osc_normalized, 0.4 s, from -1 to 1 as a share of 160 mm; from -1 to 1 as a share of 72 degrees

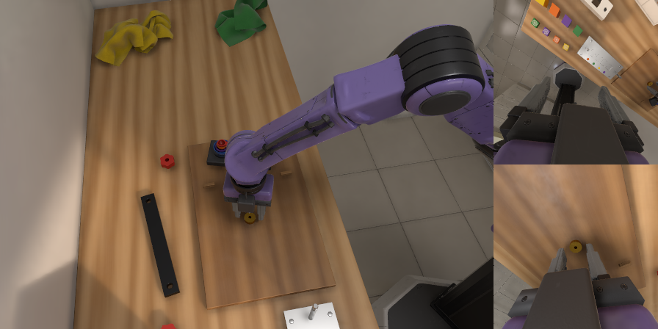R 439 -504 52, 0 0 -100, 71 -70 0, 40. L 525 -21 346, 0 0 -100, 0 -100 0, 94. Base. Camera 681 -154 848, -32 -47 -82, -81 59 -2

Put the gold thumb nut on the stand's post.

[0.005, 0.006, -0.078, 0.000, 0.000, 0.000, 0.14, 0.000, 0.000, 0.000, 0.000, 0.000, 0.000, -1.00, 0.000, 0.000, 0.000]
